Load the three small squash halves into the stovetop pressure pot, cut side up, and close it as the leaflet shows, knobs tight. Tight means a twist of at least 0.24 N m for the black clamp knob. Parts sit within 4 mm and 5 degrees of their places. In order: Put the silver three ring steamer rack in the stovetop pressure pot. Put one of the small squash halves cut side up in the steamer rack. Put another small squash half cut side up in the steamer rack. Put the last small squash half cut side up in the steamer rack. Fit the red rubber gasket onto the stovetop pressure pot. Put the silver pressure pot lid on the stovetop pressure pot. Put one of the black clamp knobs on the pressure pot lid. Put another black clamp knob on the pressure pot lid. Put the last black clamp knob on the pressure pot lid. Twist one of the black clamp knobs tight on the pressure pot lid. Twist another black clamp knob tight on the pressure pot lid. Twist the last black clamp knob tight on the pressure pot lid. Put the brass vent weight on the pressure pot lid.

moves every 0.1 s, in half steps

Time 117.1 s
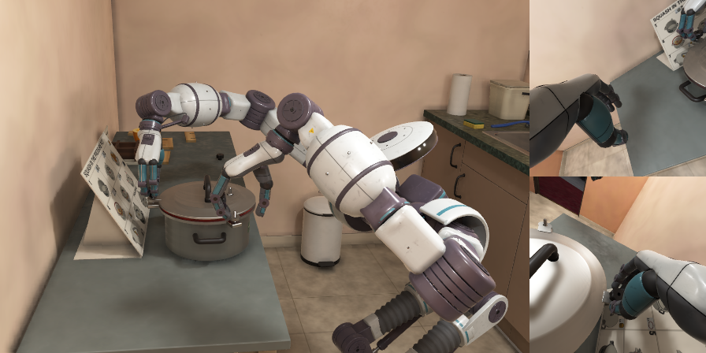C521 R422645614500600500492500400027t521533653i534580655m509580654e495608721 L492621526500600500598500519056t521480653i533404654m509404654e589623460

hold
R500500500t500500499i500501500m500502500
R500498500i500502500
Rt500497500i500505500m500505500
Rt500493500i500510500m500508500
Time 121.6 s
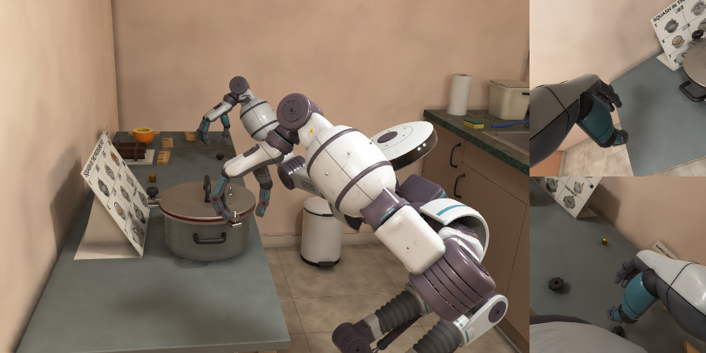C521 R451661801500600499408499461058t521519653i534597655m509597655e537684770 L492621526500600500598500519056t521480653i533404654m509404654e589623460

R522516605504518498500
R517532592504516498500
R511548570504512500500
R506556541
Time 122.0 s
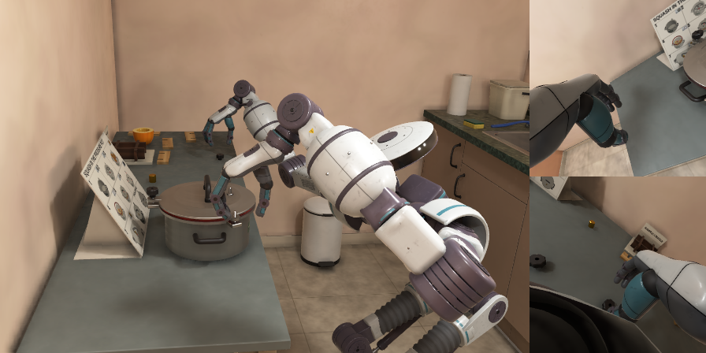C521 R454669821500600499404500472058t521519653i534597655m509597655e537683770 L492621526500600500598500519056t521480653i533404654m509404654e589623460

R502548517503502501500
R500528504503502501500
hold
hold
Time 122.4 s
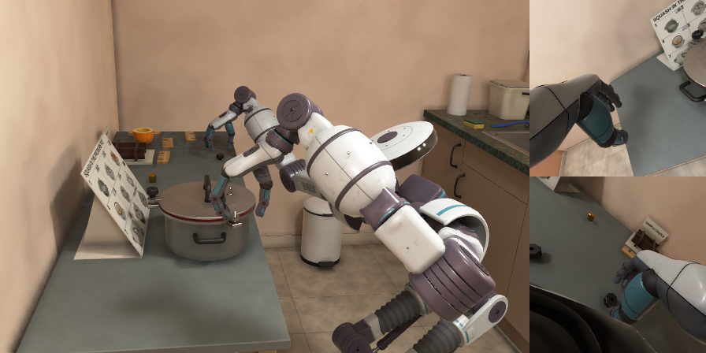C521 R454675822500600500404500473058t521519653i534597655m509597655e539687770 L492621526500600500598500519056t521480653i533404654m509404654e589623460

hold
hold
R498518501
R499538503
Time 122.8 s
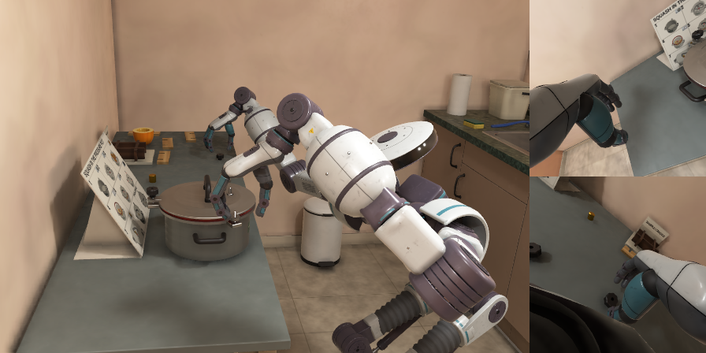C521 R454677822500600500404500473058t521519653i534597655m509597655e539688770 L492621526500600500598500519056t521480653i533404654m509404654e589623460

R501546502
R501540502
R500522500
hold
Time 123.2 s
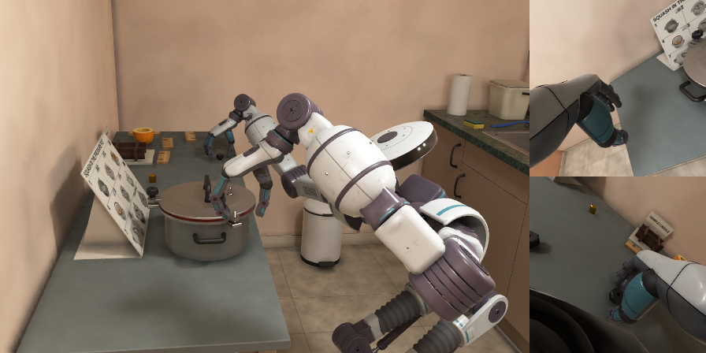C521 R454684823500600500404500473058t521519653i534597655m509597655e541693769 L492621526500600500598500519056t521480653i533404654m509404654e589623460

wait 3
Rt500504500i500498500m500498500
Rt500507500i500494500m500495500
Rt500510500i500491500m500491500
Rt500511500i500489500m500490500
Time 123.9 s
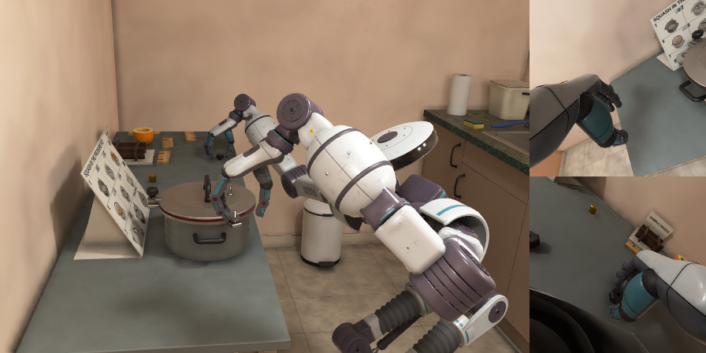C521 R454683822500600500404500473047t521525653i534592655m509593655e541693769 L492621526500600500598500519056t521480653i533404654m509404654e589623460

Rt500511500i500489500m500489500
Rt500510500i500489500m500489500
Rt500510500m500489500
Rt501502499i500497499m500498499
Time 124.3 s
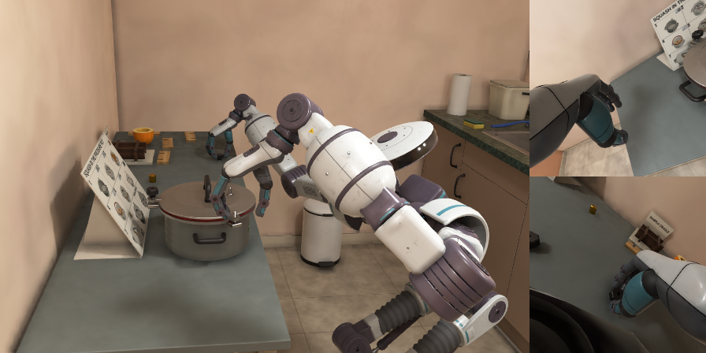C521 R454683822500600500404500473028t521534654i534581655m509582656e541693769 L492621526500600500598500519056t521480653i533404654m509404654e589623460

Rt501512496i499495498m499496497
Rt502521493i499491497m499492496
Rt502524493i498490497m499490496
Rt502523493i498488497m499488496
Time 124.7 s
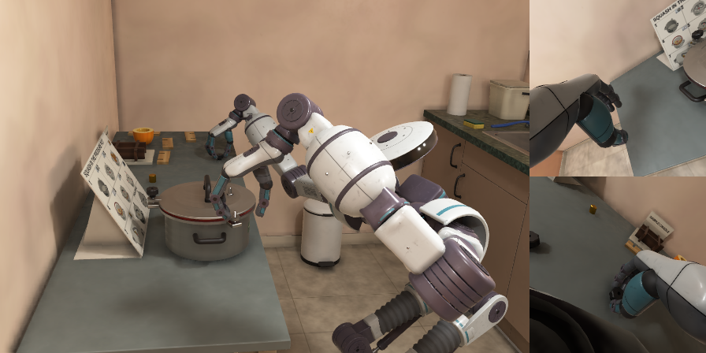C521 R454684823500600500404500473026t521536653i534581655m509582654e541693769 L492621526500600500598500519056t521480653i533404654m509404654e589623460

R500496500
R500476500
R502452499
R501422493
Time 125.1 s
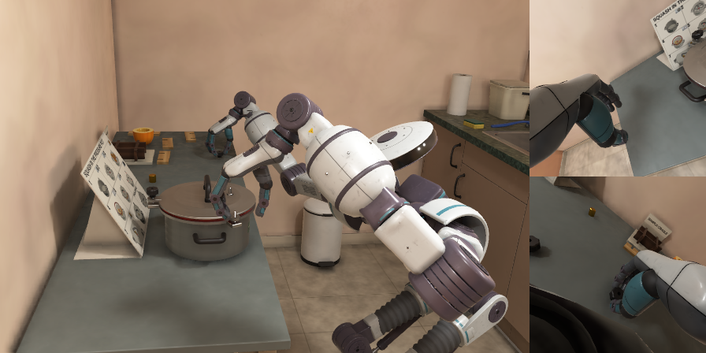C521 R454680823500600500404500473026t521536653i533581655m508582654e540690769 L492621526500600500598500519056t521480653i533404654m509404654e589623460

R499406480500498500500
R503412452500496500500e492462506
R507434426500496500500e504494503
R509458407500494500500e509518500
